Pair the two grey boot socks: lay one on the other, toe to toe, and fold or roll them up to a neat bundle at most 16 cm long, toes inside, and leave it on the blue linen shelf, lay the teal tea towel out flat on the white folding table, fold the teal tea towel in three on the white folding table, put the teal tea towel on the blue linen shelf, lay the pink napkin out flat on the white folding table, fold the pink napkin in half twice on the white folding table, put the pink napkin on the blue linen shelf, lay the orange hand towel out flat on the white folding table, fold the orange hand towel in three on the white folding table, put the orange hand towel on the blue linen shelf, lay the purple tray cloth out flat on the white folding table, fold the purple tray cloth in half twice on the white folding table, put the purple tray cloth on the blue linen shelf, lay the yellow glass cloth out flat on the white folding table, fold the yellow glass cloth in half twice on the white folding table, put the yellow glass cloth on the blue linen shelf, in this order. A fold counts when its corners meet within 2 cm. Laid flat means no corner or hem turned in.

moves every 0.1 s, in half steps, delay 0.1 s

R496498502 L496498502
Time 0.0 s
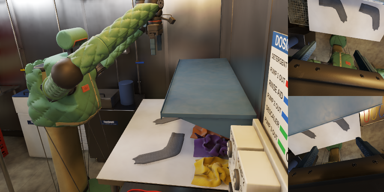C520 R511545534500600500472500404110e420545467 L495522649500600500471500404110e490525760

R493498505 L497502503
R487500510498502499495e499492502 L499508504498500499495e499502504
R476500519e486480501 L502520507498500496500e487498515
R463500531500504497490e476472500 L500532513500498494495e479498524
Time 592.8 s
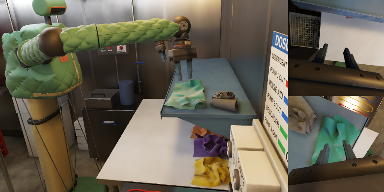C520 R538570492505599484406499467039e408517480 L534591697523597493471500404046e450549807

R488514477502536501500
R488514477500536500500
R488512480501532498503
R490512481503530500500e524508515
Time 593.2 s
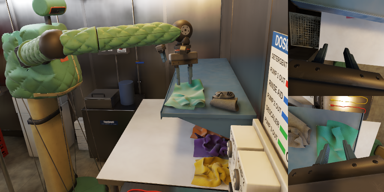C520 R536573487500599485400499493039e408519479 L534591697523597493471500404046e450549807

R493512481503530500500
R493508484500524500500
R492508485500518500497
R493506489500514500500
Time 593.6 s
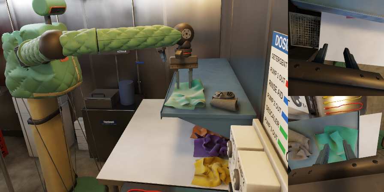C520 R535576484497599486401499514041e408520479 L534591697523597493471500404046e450549807

R494502492500510500500
R494500495
hold
hold
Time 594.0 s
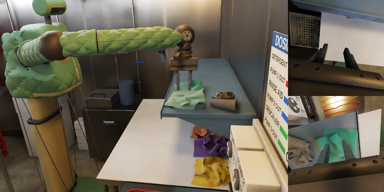C520 R534577482496599486402499522036e408520479 L534591697523597493471500404046e450549807

hold
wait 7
R498502496501500498504
R502510491501500498503
R503520487
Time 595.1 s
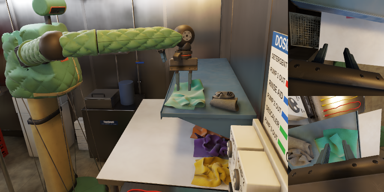C520 R534578482497599487402500522039e408521479 L534591697523597493471500404046e450549807

R506526487
R508528488
R508526491
R504524495498500499504
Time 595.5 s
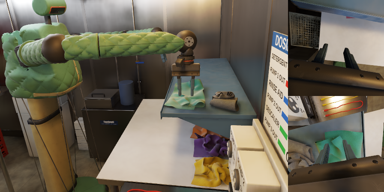C520 R536584479497599487402499522039e410524480 L534591697523597493471500404046e450549807

R498524499
R497520497
R495516496501500498497
hold
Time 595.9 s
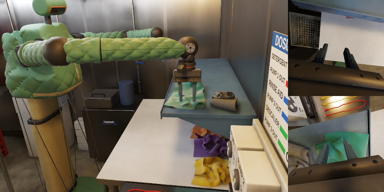C520 R537589479497599486402500522043e410526480 L534591697523597493471500404046e450549807

hold
R497498500
hold
hold
